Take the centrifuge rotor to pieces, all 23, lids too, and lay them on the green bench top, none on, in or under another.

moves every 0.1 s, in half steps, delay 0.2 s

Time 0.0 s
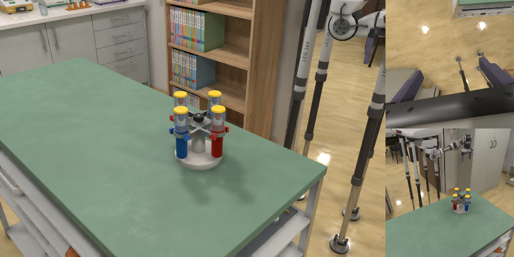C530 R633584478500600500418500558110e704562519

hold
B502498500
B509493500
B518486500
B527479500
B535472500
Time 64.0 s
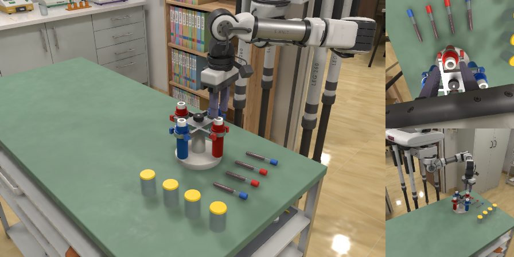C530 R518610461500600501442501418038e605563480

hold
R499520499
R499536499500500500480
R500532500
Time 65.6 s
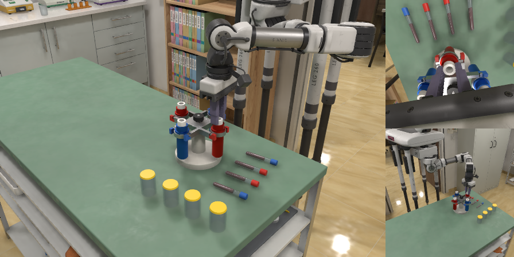C530 R517616461500600500442500418022e605565480

R499402499
R501392499
R503394503
R495410515
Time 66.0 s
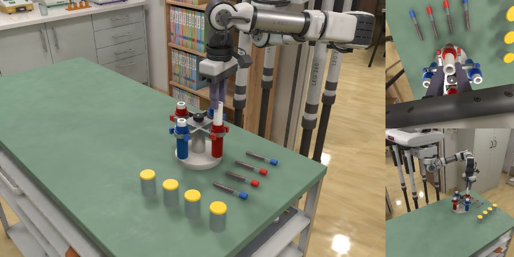C530 R517601461500600500442500418022e604558480

R485432531
R469458557
R454482582500500500500
R447504595
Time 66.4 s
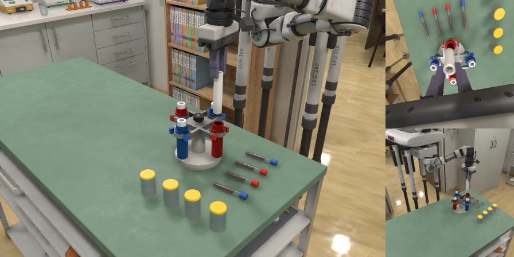C530 R516582464500600500442500418022e601549482

R445522596
R445534591
R445544588
R450554584
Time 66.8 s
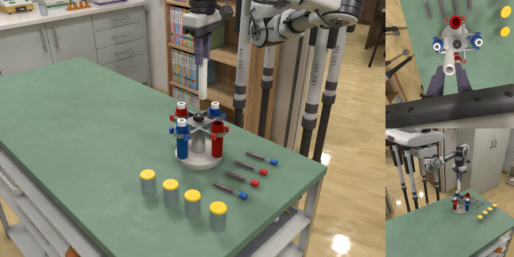C530 R505581482501600499442500418022e593544481

R454564579e443522477
R461574570e443546469
R467584561e445544475
R475590546e455536482
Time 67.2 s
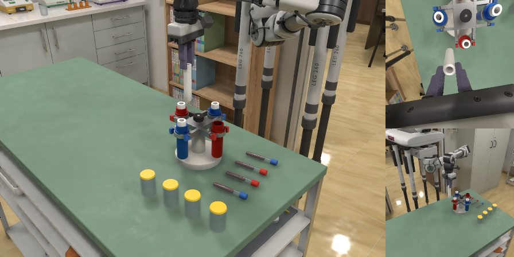C530 R495592500501600500442500418022e582544478

R479594533
R485594519
R490588510
R496562504
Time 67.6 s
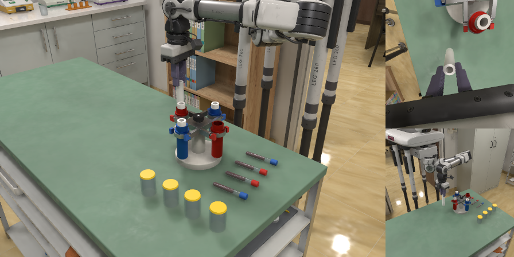C530 R489611510501600500442500418022e572553474

R499534501500500500516
R501514499
R501504499
hold
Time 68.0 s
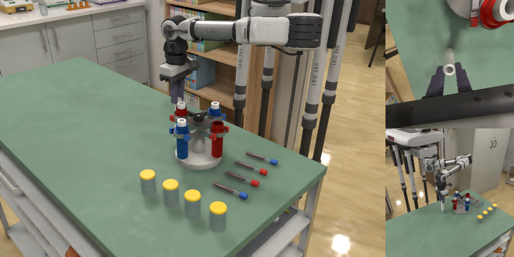C530 R488625512501600500442500418022e568558472

hold
hold
R510482490
R522464479
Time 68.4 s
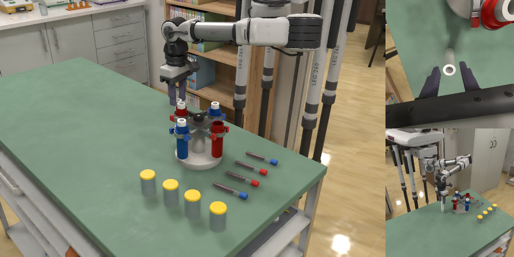C530 R488625512501600500442500418038e569559472

R541452461
R557448446
R568454435
R571464430500500500500
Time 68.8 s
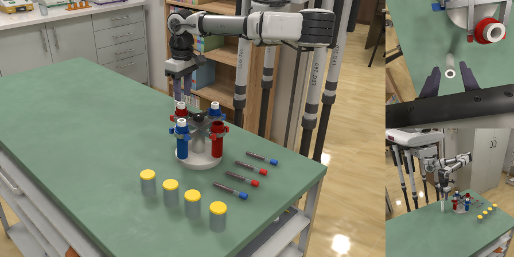C530 R494618506500600500442500418038e576556473

R575474428
R574480433
R562494446
R546508462
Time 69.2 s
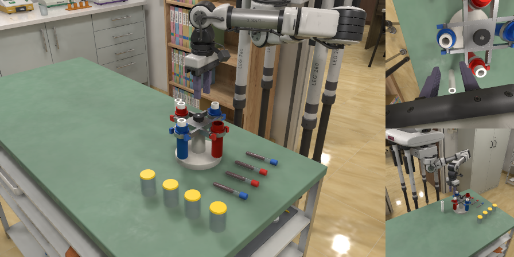C530 R509610491500600500442500418038e596556478

R525510479
hold
hold
hold
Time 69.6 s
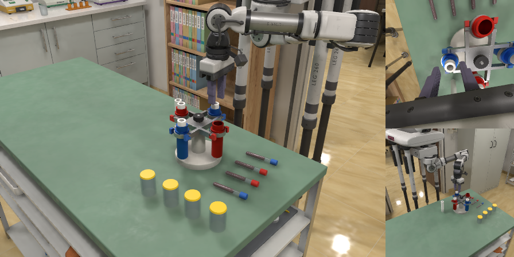C530 R517611484500600500442500418038e608559482

R499518501
R497532503500500500480
R497528503
R499514501
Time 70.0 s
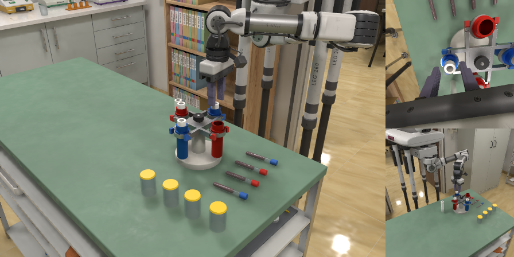C530 R517613485500600500442500418038e607559482

hold
hold
hold
hold
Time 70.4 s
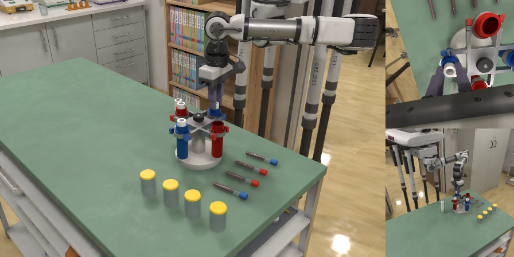C530 R517616485500600500442500418023e607561481

R500500500500500500495
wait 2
R501480501
R500454503
R499424501
R500404500
R500394500
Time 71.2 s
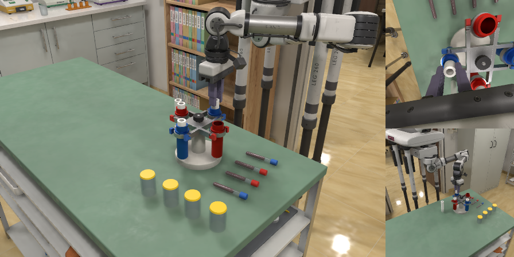C530 R517612485500600500442500418022e607559482

R497396500
R487408504
R471426511
R441460523
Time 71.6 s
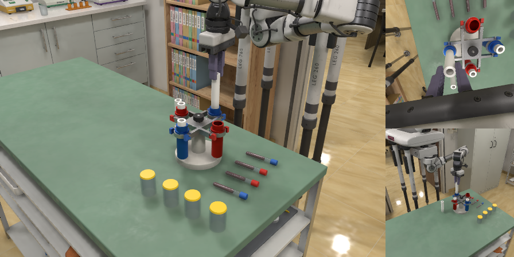C530 R517591485500600500442500418022e606550484

R413492533
R401522536
R407540533
R420558529e417538465
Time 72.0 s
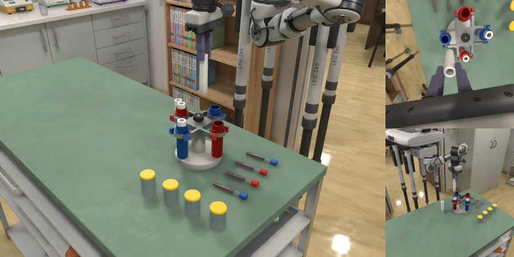C530 R505581490501600500442501418022e593542482

R431570527e427554464
R443586521
R451592516
R466596513
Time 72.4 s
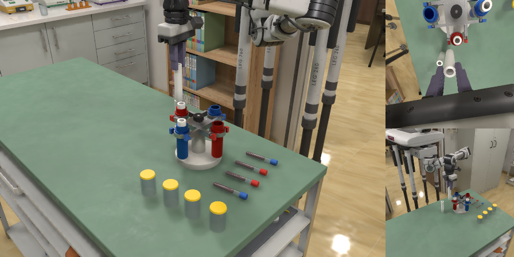C530 R488592496501600500442501418022e575547476

R476598509
R489594505
R496584501
R500558500
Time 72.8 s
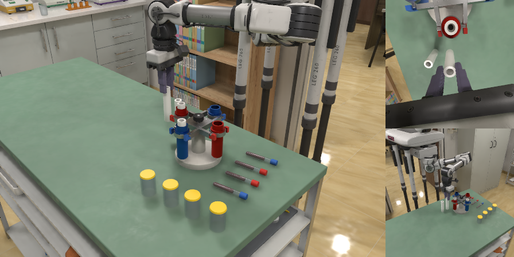C530 R480612499501600500442500418022e566554473

R500532500500500500516
R500512500
hold
hold
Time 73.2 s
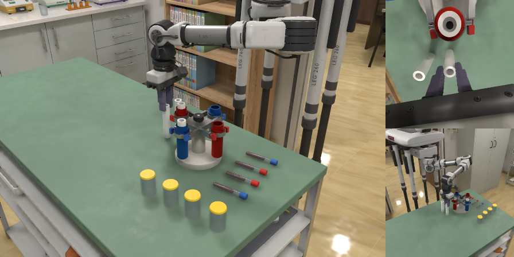C530 R479625499501600500442500418022e565560471

hold
hold
hold
hold
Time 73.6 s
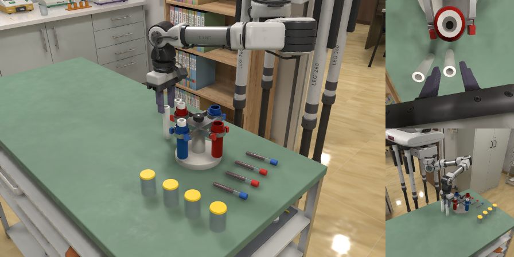C530 R479626499501600500442500418038e565560471

R504486496
R509468489
R522450477
R533440465
R544442453
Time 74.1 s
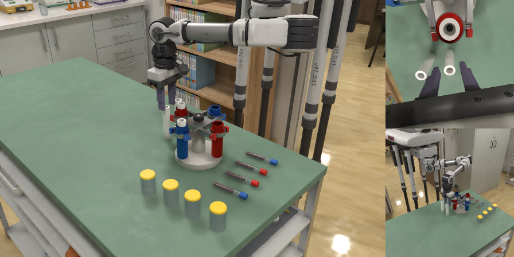C530 R481621498500600500442500418038e567559472

R545452449
R537474454
R526496467500500500500
R513504482
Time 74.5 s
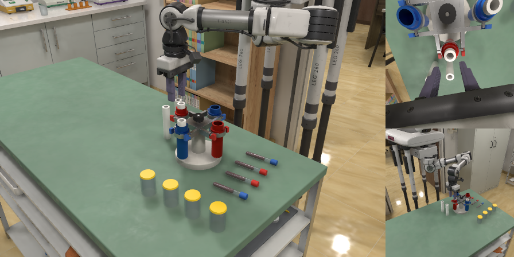C530 R489610488500600500442500418038e578555473

hold
R500500500
hold
R500504500
R499520501
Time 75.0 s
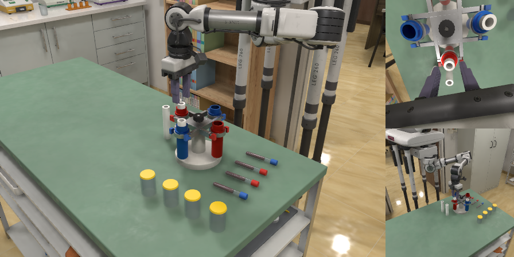C530 R492610485500600500442500418038e582555474

R497536503500500500480
R499532501
hold
R503502500
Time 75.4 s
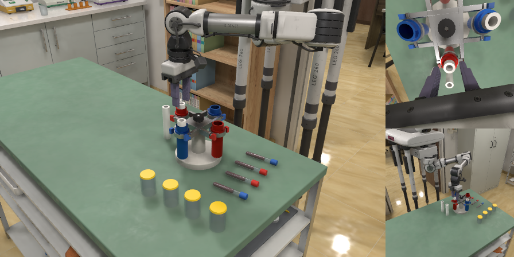C530 R492614485500600500442500418038e581557474

hold
R500500500
hold
R500500500500500500495
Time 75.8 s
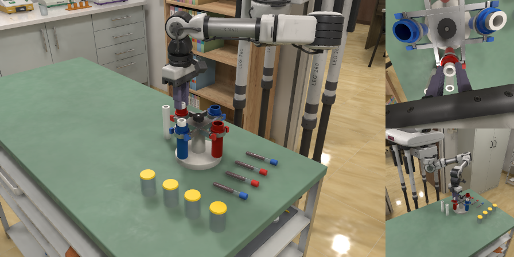C530 R492616485500600500442500418023e582558473

hold
hold
R497476500
R497448500
R500416500
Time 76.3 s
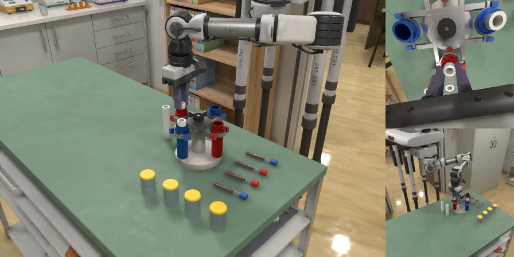C530 R492616485500600500442500418022e582558473

R506396500
R506384500
R501386504
R486416505
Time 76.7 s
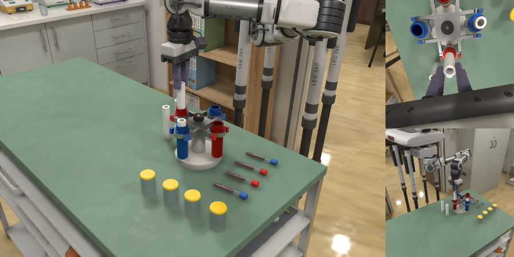C530 R492597485500600500442500418022e582551476

R469458505
R448518506
R433566508
R433594505
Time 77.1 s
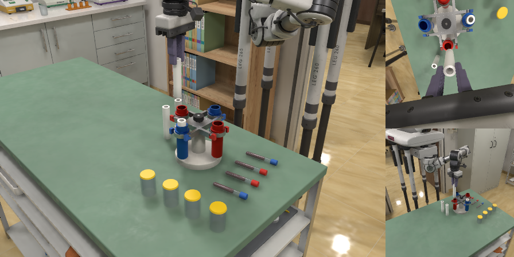C530 R488583486500600500442500418022e578543478

R442602506
R456608503
R469612502
R480610499
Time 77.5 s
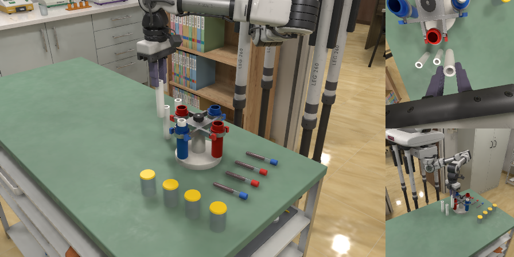C530 R475602487501600500442501418022e565549475

R487600498
R496568498
R503534500500500500516
R504510502
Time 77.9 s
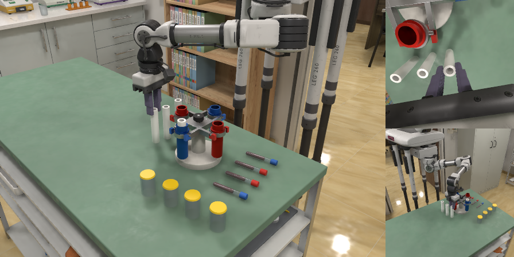C530 R471624487501600500442500418022e560559472

R503504500
hold
hold
hold
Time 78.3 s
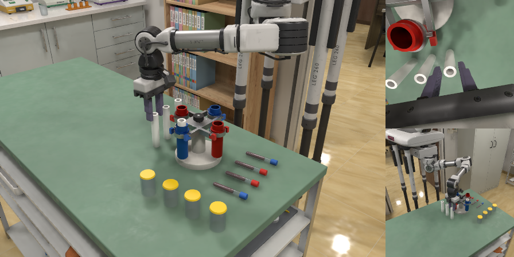C530 R472626487500600500442500418038e560561471

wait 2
R506484492
R513468482
R529454464
R542448449
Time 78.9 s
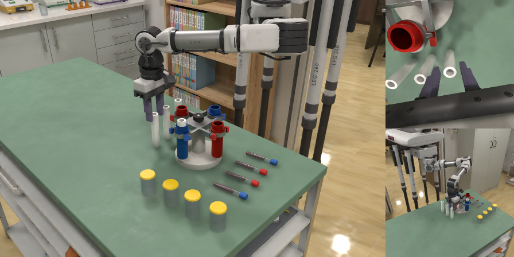C530 R472625486501600500442500418038e561561471

R554450435
R558458428
R559464425
R556472428
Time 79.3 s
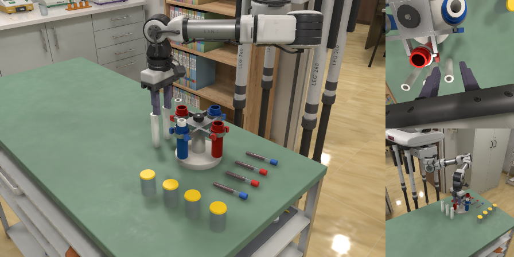C530 R480615477500600500442500418038e570557472

R544488442
R529504458
R515508478
hold
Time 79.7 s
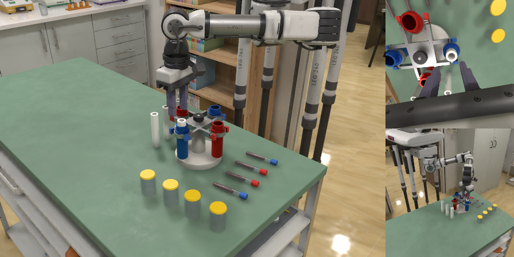C530 R491609462500600500442500418038e581556474

hold
hold
R499520501
R499538501500500500480
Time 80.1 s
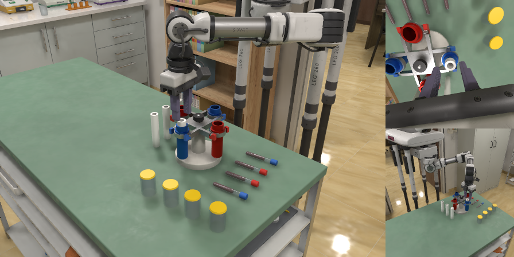C530 R493610459500600500442500418038e582556474

R499532501
R500514500
hold
hold
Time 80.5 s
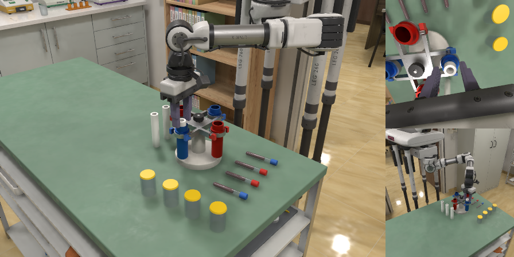C530 R493616459500600500442500418038e582559473

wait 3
R500500500500500500495
hold
hold
R500478500
R499450499
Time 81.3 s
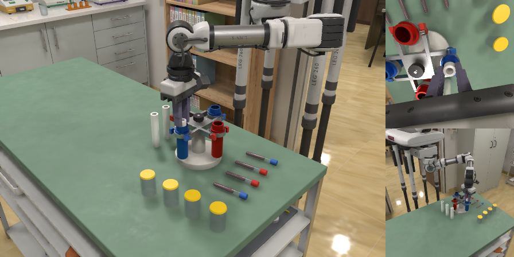C530 R493616459500600500442500418022e582559473

R497422500
R497404503
R499394501
R499394501
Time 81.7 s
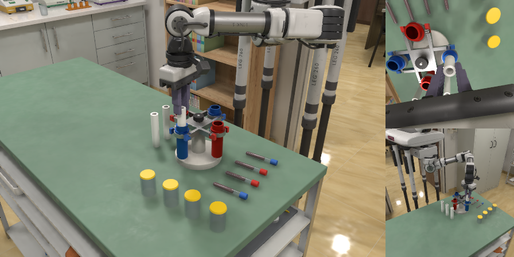C530 R493604459500600500442500418022e582555474

R491410505
R477438511
R456486523
R435530534
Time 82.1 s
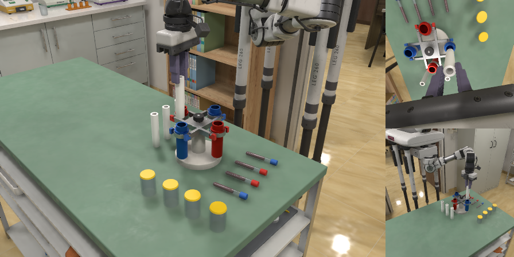C530 R492584460500600500442500418022e579545477

R431562538
R433572536
R437582532
R440590527
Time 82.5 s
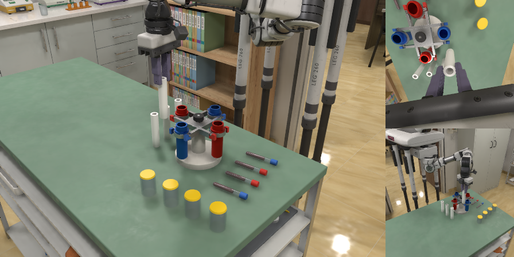C530 R479591467501600500442501418022e569545476

R446594524
R454592521
R467588518
R481582512
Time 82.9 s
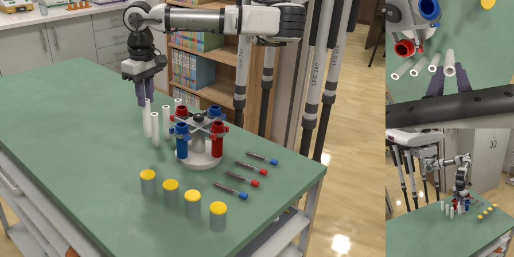C530 R467610473501600500442501418022e558553474

R491558505
R497534500499500501516
R499514499
R500504500
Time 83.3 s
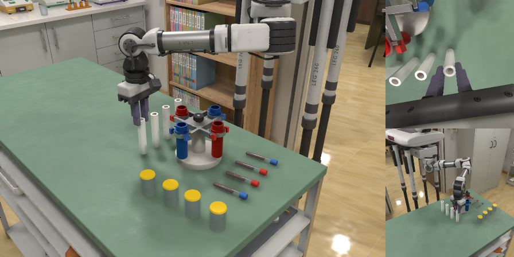C530 R463624475501600500442500418022e553561472

hold
hold
hold
hold
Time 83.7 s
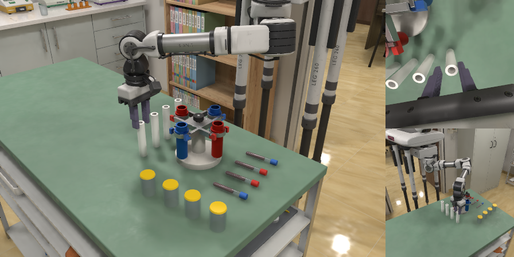C530 R463626475500600499442500418038e553562472

hold
hold
R501486499
R507470502
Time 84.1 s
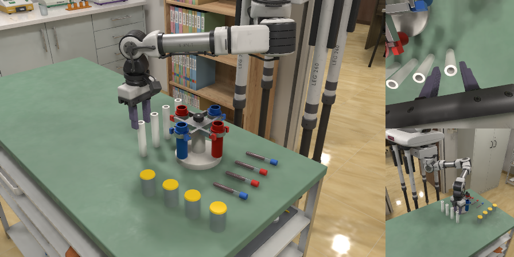C530 R463626475500600499442500418038e553562472

R528454512
R553450524501500499508
R571454529
R581466533
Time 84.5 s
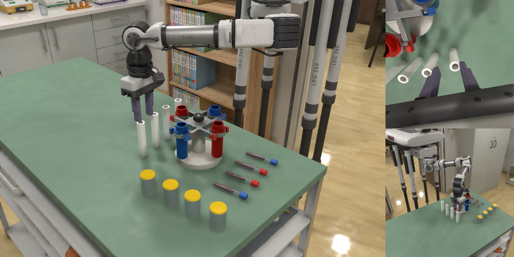C530 R467619476500600499442500418038e556559472

R585478532
R584488528
R567502522
R545514518
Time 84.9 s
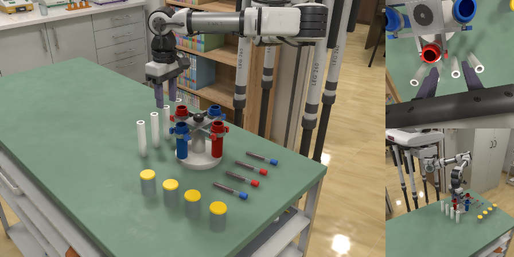C530 R484612483500600500442500418046e571553473

R521514510
hold
hold
hold
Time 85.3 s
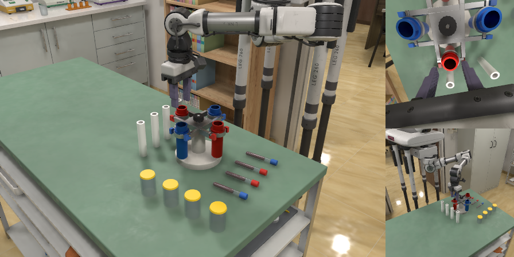C530 R492614486500600500442500418046e581553475

R501522499
R503540497500500500480
R503534497
hold
R500502500
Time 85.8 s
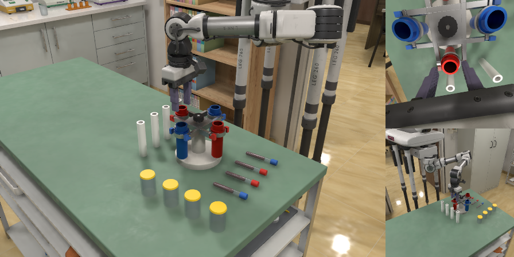C530 R492618486501600500442500418046e581555474

hold
hold
hold
R500502500500500500494
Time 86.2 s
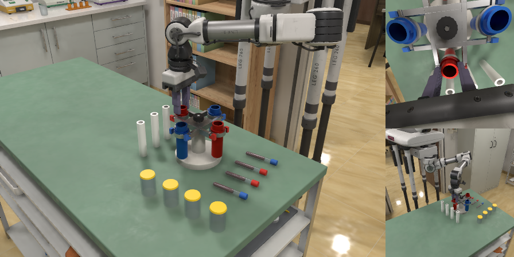C530 R492620485501600500442500418031e581556474

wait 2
R501480499
R500454497
R500422497
R500402500
R500398500
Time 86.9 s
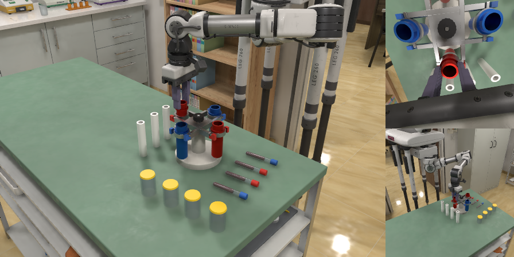C530 R492613485501600500442500418031e582554474

R494410494
R477436478
R456464462
R436494445
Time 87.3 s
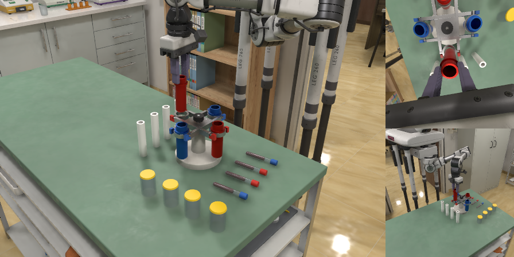C530 R491594484500600500442500418031e581545478

R427516434
R424536432
R425550433
R432564443
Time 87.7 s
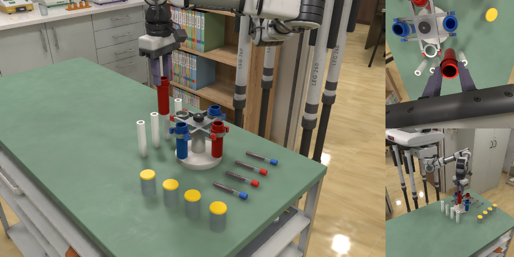C530 R478593472501600501442501418031e569545476

R440574452
R453586465
R464594474
R478594482
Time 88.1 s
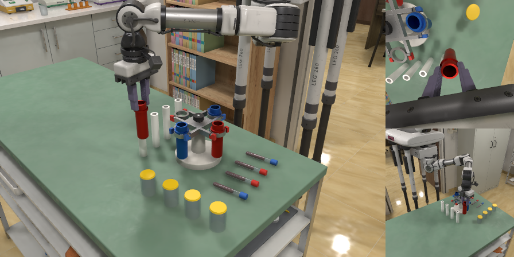C530 R464607461501600501442501418031e555553474

R487586493
R496560498
R499534501500500503515
R499514501
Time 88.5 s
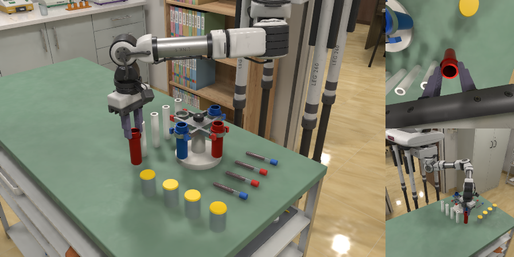C530 R460625458501600500442501418031e549563472

R500504500500500500500
hold
hold
hold
